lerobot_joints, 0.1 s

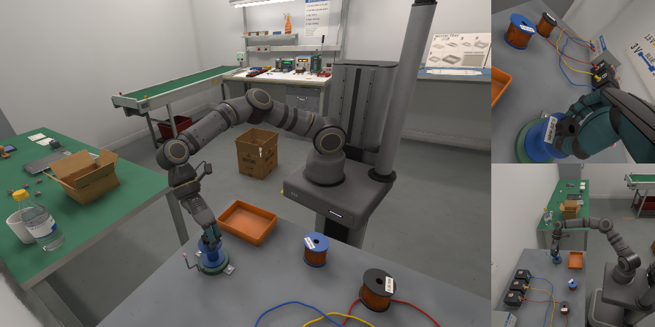R joints 50 59 66 69 -17 71 -77, 551 -30 92, 0 -1 -100, 21 98 -1, 28, tips 16 19 104, 20 58 105, 6 60 105. Torso joints 512. Base. Camera 758 351 539, -58 -64 -51, -70 71 -8
{"j1.pos": 50.1, "j2.pos": 59.4, "j3.pos": 66.1, "j4.pos": 68.9, "j5.pos": -17.0, "j6.pos": 70.8, "j7.pos": -77.5, "grip.pos": 34, "thumb_x.pos": 16.2, "thumb_y.pos": 18.8, "thumb_z.pos": 104.4, "index_x.pos": 20.4, "index_y.pos": 58.1, "index_z.pos": 104.9, "middle_x.pos": 5.7, "middle_y.pos": 59.7, "middle_z.pos": 104.9, "t1.pos": 511.8, "forward.pos": 0.0, "left.pos": 0.0, "turn_left.pos": 0.0}

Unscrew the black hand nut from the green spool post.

{"j1.pos": 44.3, "j2.pos": 64.2, "j3.pos": 66.2, "j4.pos": 58.2, "j5.pos": -18.6, "j6.pos": 82.2, "j7.pos": -87.3, "grip.pos": 18, "thumb_x.pos": 15.2, "thumb_y.pos": 17.8, "thumb_z.pos": 104.4, "index_x.pos": 19.4, "index_y.pos": 58.2, "index_z.pos": 104.9, "middle_x.pos": 5.7, "middle_y.pos": 60.7, "middle_z.pos": 104.9, "t1.pos": 512.1, "forward.pos": 0.0, "left.pos": 0.0, "turn_left.pos": 0.0}
